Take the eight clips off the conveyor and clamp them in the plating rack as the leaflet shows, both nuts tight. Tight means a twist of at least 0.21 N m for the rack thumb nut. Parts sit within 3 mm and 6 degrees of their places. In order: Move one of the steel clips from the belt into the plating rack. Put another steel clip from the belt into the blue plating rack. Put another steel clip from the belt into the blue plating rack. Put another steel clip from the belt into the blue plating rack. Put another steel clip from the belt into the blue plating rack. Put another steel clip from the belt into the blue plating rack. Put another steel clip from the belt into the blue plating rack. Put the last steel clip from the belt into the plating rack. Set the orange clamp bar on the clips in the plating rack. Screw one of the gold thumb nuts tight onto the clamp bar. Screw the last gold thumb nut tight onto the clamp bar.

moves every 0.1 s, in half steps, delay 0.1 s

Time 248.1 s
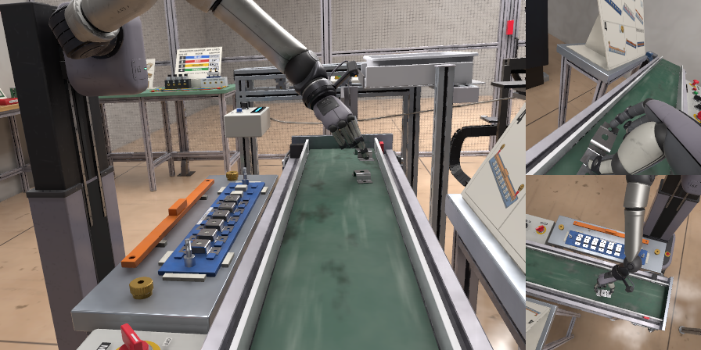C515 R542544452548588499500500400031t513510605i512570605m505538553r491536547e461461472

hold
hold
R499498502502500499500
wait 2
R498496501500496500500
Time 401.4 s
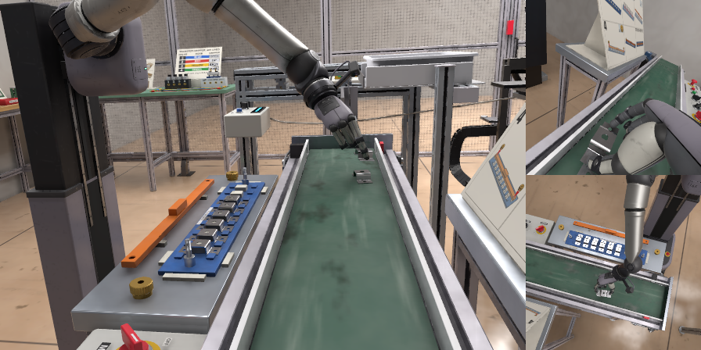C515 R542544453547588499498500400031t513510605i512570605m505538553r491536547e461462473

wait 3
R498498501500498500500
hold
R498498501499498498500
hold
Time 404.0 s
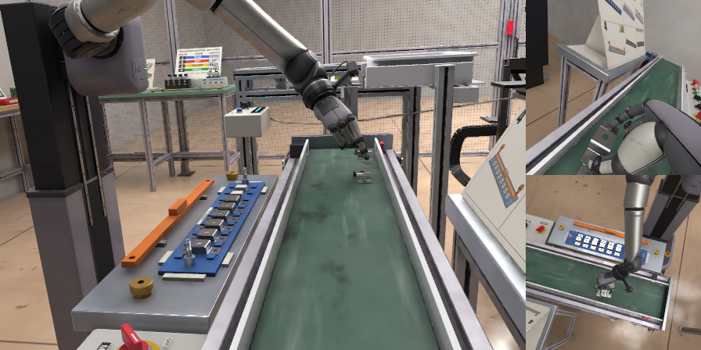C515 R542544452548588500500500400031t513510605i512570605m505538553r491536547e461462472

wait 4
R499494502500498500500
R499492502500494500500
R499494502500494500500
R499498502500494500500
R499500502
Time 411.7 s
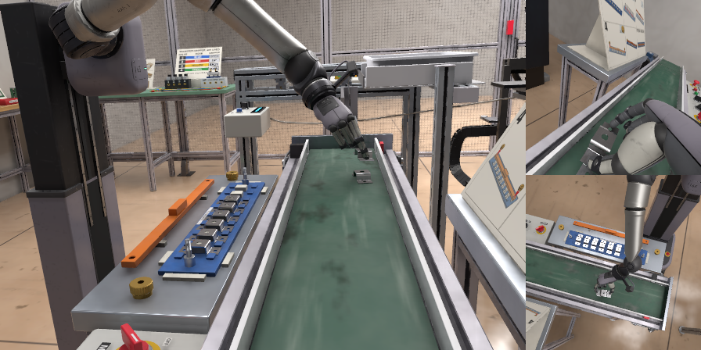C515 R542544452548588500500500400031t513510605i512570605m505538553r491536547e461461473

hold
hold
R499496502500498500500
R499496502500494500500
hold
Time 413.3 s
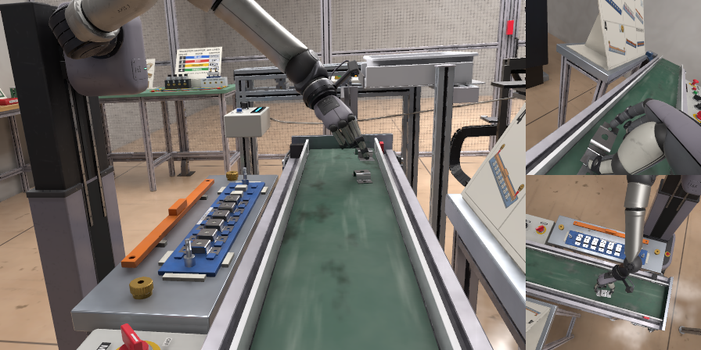C515 R542544452548588500499500400031t513510605i512570605m505538553r491536547e461461473

hold
hold
hold
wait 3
R499498502499500502500
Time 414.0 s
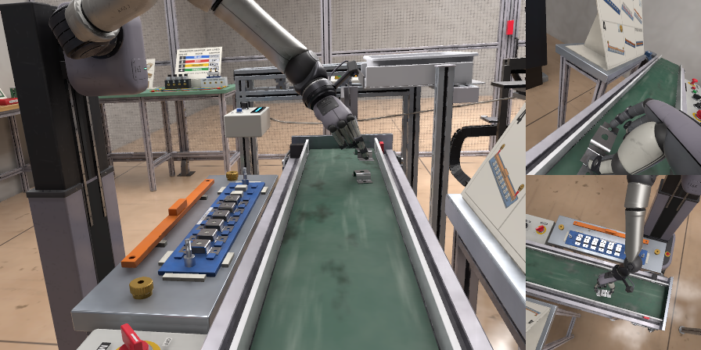C515 R542544452548587499498500400031t513510605i512570605m505538553r491536547e461461473

hold
hold
hold
R500498500
R500498500499498498500
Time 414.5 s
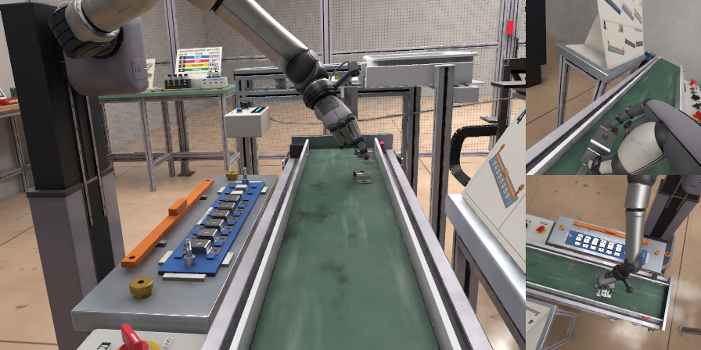C515 R542544452547588499498500400031t513510605i512570605m505538553r491536547e461461473

hold
hold
R499496502500500500500
hold
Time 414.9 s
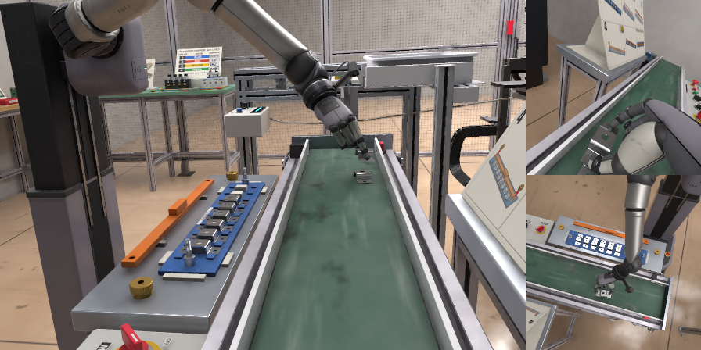C515 R542544452548588499499499400031t513510605i512570605m505538553r491536547e461461473

hold
R497496503
hold
hold
hold
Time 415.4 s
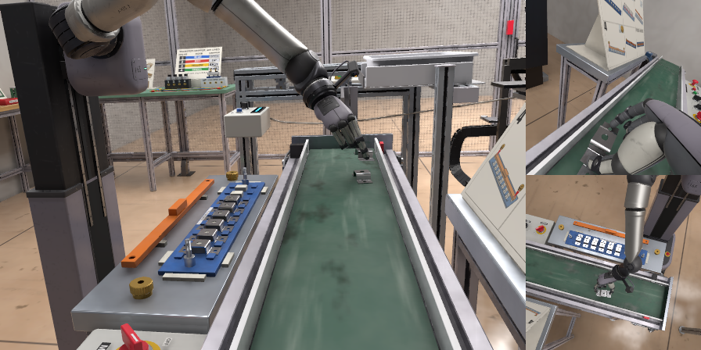C515 R542544452548588499499500400031t513510605i512570605m505538553r491536547e461461473

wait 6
R497498503502500499500
R497500505502498499500
hold
R499498502
hold
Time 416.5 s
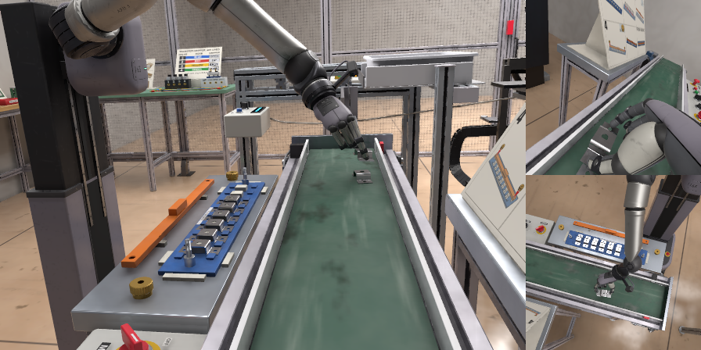C515 R542544453548588500500501400031t513510605i512570605m505538553r491536547e461461473

hold
R499496502498502501500
hold
hold
hold
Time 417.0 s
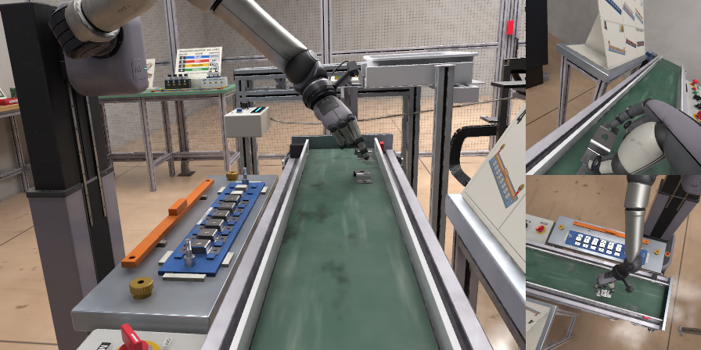C515 R542544452548588500499500400031t513510605i512570605m505538553r491536547e461461473

hold
hold
hold
hold
R501498502499500498500
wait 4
R497496503
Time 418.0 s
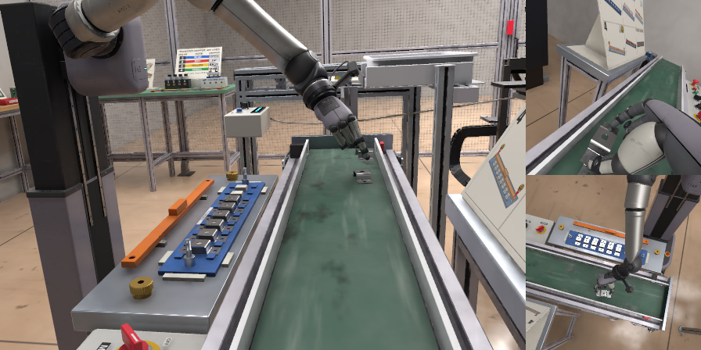C515 R542544452548588499499500400031t513510605i512570605m505538553r491536547e461461473

hold
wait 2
R499498502500502500500
hold
R499498502501502502500
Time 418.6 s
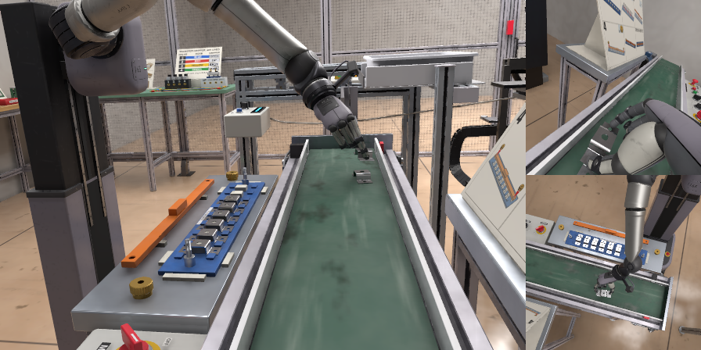C515 R542544452548588499499500400031t513510605i512570605m505538553r491536547e461461473

hold
hold
hold
hold
R499498502499498498500
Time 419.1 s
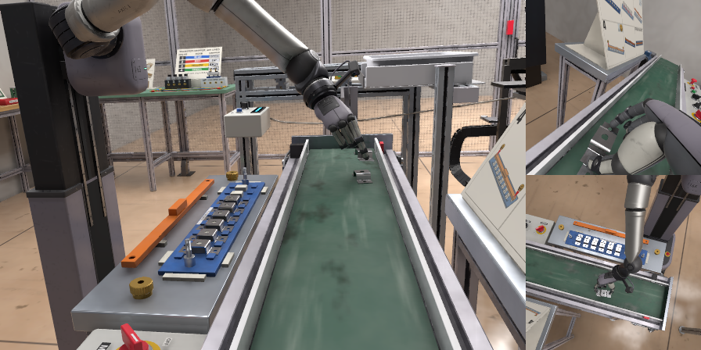C515 R542544452548588499498500400031t513510605i512570605m505538553r491536547e461461473

hold
hold
hold
R496496501500498500500
hold
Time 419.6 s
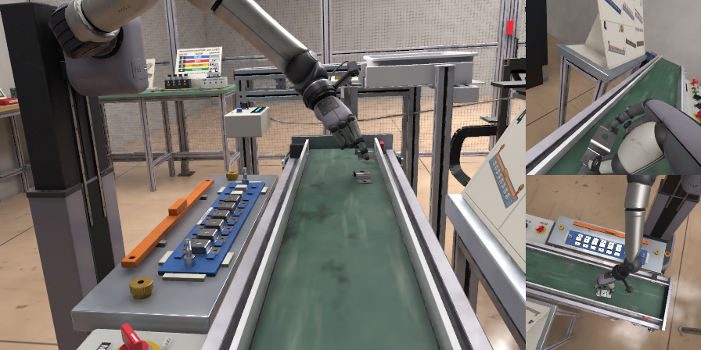C515 R542544452548588500499500400031t513510605i512570605m505538553r491536547e461461473

R496496501498498501500
R499498502498498501500
hold
hold
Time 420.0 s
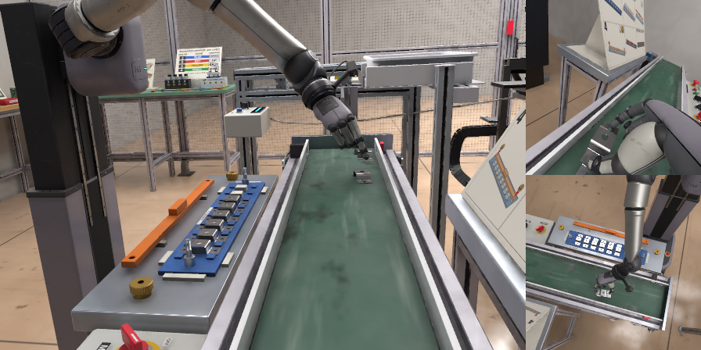C515 R542544452548588500500500400031t513510605i512570605m505538553r491536547e461461473

hold
R499496502500502500500
R499496504
R499498504500502500500
R499498504500502500500
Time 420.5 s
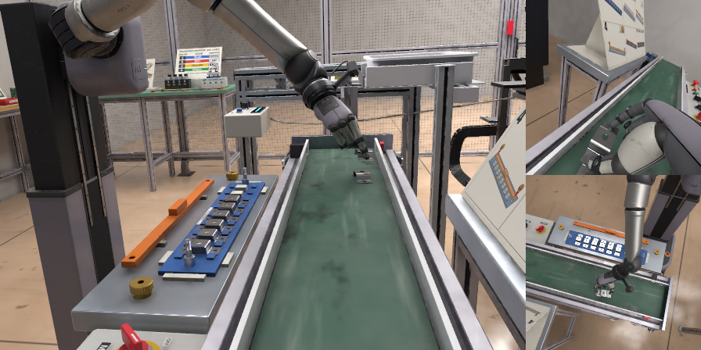C515 R542544452548588500500500400031t513510605i512570605m505538553r491536547e461461473

hold
hold
hold
R496498501500498500500
hold
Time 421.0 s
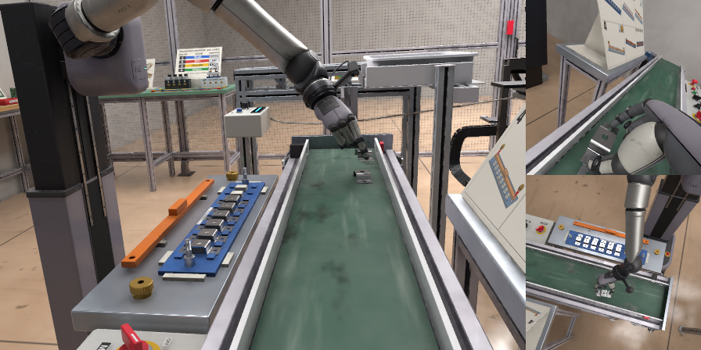C515 R542544453548588499499500400031t513510605i512570605m505538553r491536547e461461473

hold
R499496502
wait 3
R499498502499502498500
hold
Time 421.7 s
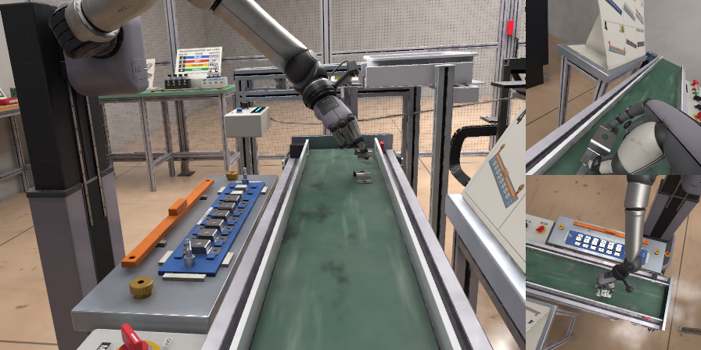C515 R542544452548588500500500400031t513510605i512570605m505538553r491536547e461461473

hold
hold
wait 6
R499498502501496502500
R499498502501494502500
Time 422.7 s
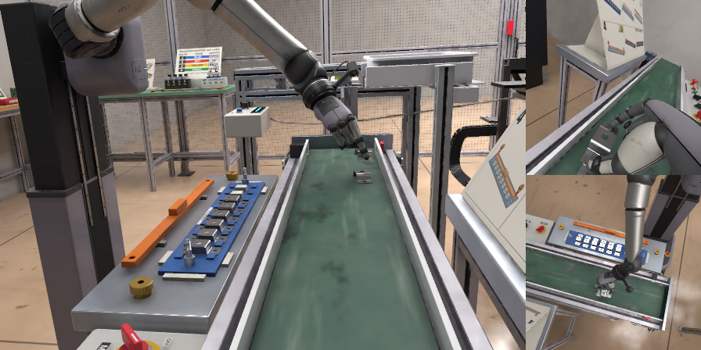C515 R542544452548588499499500400031t513510605i512570605m505538553r491536547e461461473

R499496502500494500500
hold
hold
hold
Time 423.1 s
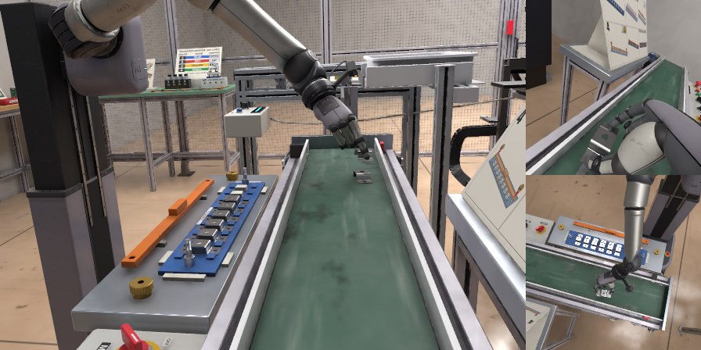C515 R542544452548588501502500400031t513510605i512570605m505538553r491536547e461461473

R499498502500504500500
R499498502500508500500
R499498504
hold
hold
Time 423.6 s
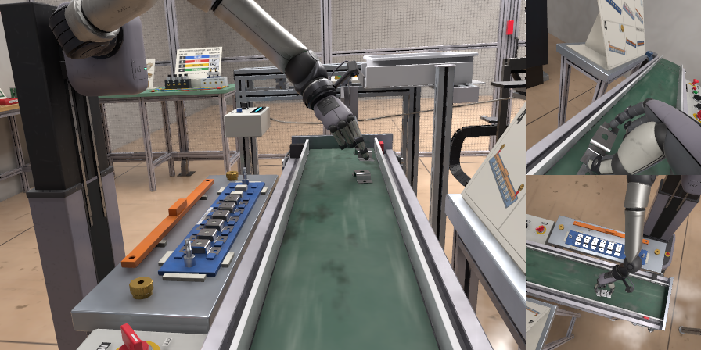C515 R542544452548588500499500400031t513510605i512570605m505538553r491536547e461461473

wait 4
R498496501
hold
hold
hold
R499498502
hold
